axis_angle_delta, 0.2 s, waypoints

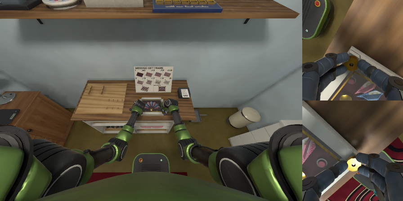R 562 -121 868, -5 -4 -100, -64 -76 6, 14, tips 0 -16 145, 12 14 146, -12 15 146. L 563 118 867, -6 -2 -100, 89 45 -6, 14, tips 0 16 145, 12 -14 145, -12 -16 146. Base. Head 0 57. Camera 129 0 1786, 53 0 -85, 0 -100 0

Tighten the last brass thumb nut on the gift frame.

right position: 0.0 0.0 0.0; rotation: 0.01 -0.03 -1.00 28.1; gripper: 0.0; thumb: 0.0 1.1 -0.4; index: 0.0 -0.6 -0.2; middle: 0.0 -0.7 -0.3
left position: 0.0 0.0 0.0; rotation: -0.02 -0.03 -1.00 27.8; gripper: 0.0; thumb: 0.0 -0.9 -0.3; index: 0.0 0.8 -0.3; middle: 0.0 0.8 -0.3
